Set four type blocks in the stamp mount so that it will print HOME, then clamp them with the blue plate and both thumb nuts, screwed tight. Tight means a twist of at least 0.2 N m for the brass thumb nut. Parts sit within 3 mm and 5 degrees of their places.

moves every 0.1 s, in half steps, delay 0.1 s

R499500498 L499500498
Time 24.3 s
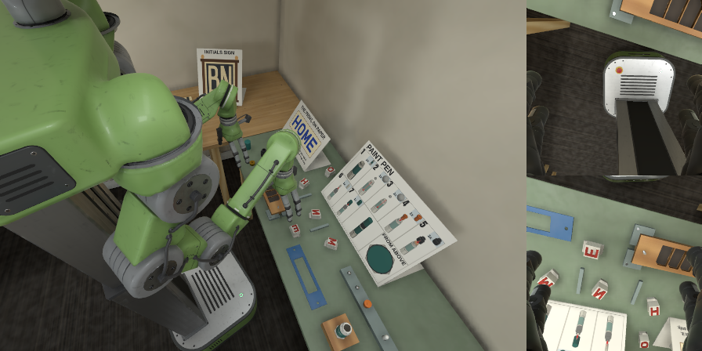C550 R511674373500600500443500582126t518426647i518574647m482574647r482426647e464638319 L468674430500600500557500418126t518574647i518426647m482426647r482574647e401630396

R501500502500494500500t500503501i500496501m500496501r500504501
R505502504500486500500t500510503i500485504m500485504r500515504
R513506511500472500500t500505500i500496500m500496500r500504500
R521512516500456500500t500503499i500498499m500498499r500502499
R525514520502446499500t500505498i500497497m500497497r500503497
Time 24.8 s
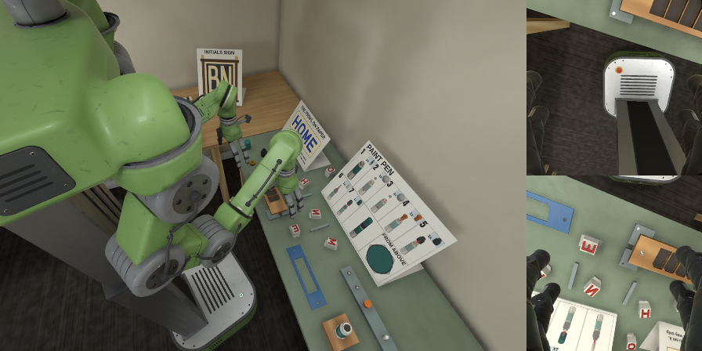C550 R514675375500600500431500572116t518433648i518565649m482565649r482435649e465638320 L468674430500600500557500418126t518574647i518426647m482426647r482574647e401630396

R528514521502442499500t500504500i500499500m500499500r500501500
R529514523500442500500t500510502i500484503m500484503r500516503
R529514523501442497500t500501500i500498500m500498500r500502500
R528514521501440497500t500505499i500494499m500494499r500506499
R526514522502440499500t500506498i500496497m500496497r500504497 L497498499
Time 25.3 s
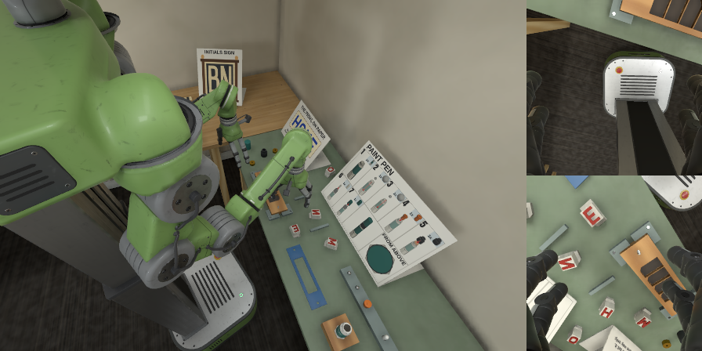C550 R522680381500600500403500525101t518440648i518557649m482557649r482443649e471637326 L468674430500600500557500418126t518574647i518426647m482426647r482574647e401630396

R526514522502440499500t500508499i500493498m500493498r500507498
R528514521502440499500t500508499i500490499m500490499r500510499
R528512521502442499500t500508500i500488500m500488500r500512500
R526512522501446497500t500507500i500487500m500487500r500513500
R521510516501456497500t500507500i500488500m500488500r500512500
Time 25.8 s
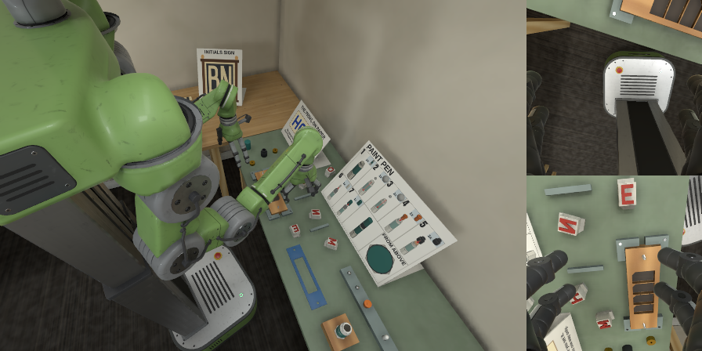C550 R530684387499600500405499470077t518452646i518545646m482545646r482455646e477636332 L468674430500600500557500418126t518574647i518426647m482426647r482574647e401630396

R513506511502468499500t500506500i500494500m500490500r500510500
R507502505502482499500t500507500i500495500m500495500r500505500
Rt500508500i500496500m500496500r500504500
Rt500503500i500495500m500495500r500505500
Rt500512498i500481496m500480496r500520496
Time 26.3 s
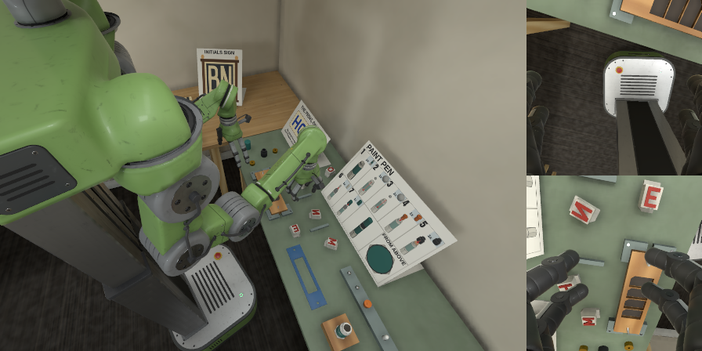C550 R533686390500600500413500450056t518462646i518535646m482534646r482466646e480635335 L468674430500600500557500418126t518574647i518426647m482426647r482574647e401630396

Rt500504500i500499500m500499500r500501500
Rt500510499i500489498m500490498r500510498
Rt500498501i500508502m500510502r500490502
R496498498i500506501
hold
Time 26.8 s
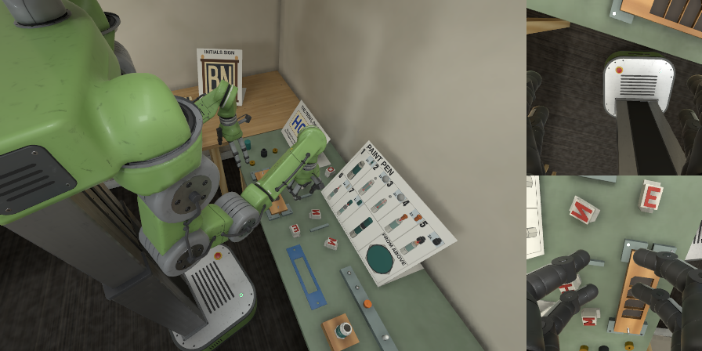C550 R533686390500600500413500451041t518470646i518527646m482527646r482473646e480635335 L468674430500600500557500418126t518574647i518426647m482426647r482574647e401630396

hold
hold
hold
B501501500
B507506500
B518514500
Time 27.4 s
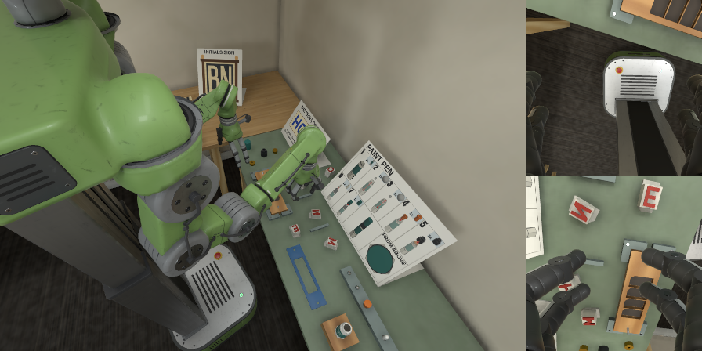C550 R532685390500600500413500451049t518467646i518533646m482533647r482467647e479635335 L468674431500600500557500418126t518574647i518426647m482426647r482574647e401630396

B530522500
B539529500
B544534500
B546535500
B543533500
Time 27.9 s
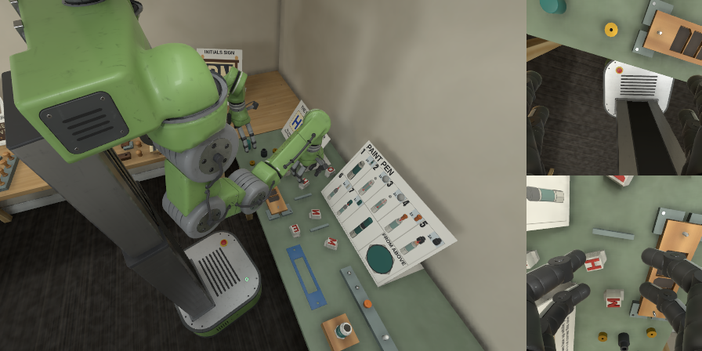C550 R540686413500600500413500451049t518467646i518533646m482533647r482467647e486635355 L475674454500600500557500418126t518574647i518426647m482426647r482574647e408630416

B537528499
R496496489 B528521499
B517512500
hold
hold
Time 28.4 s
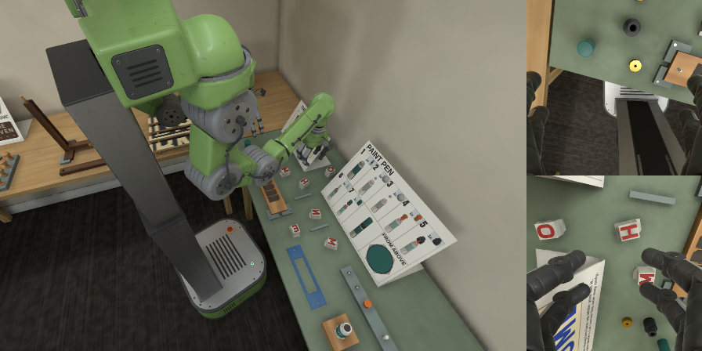C550 R546686432500600500413500451049t518467646i518533646m482533647r482467647e492635375 L481674473500600499557500418126t518574647i518426647m482426647r482574647e414630437

hold
hold
hold
hold
hold
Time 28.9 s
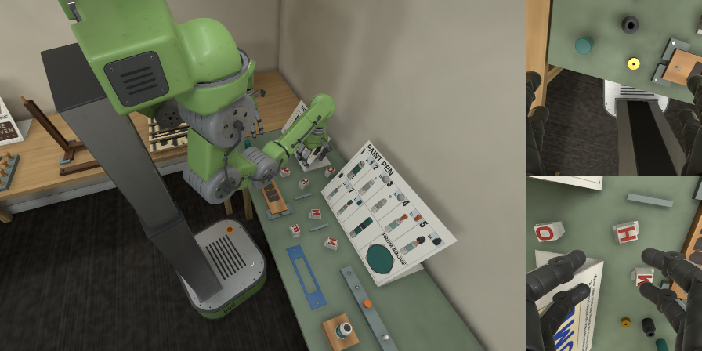C550 R546686430500600500413500451049t518467646i518533646m482533647r482467647e493635376 L481674471500600500557500418126t518574647i518426647m482426647r482574647e415630437

hold
hold
hold
R500504500
R500510504
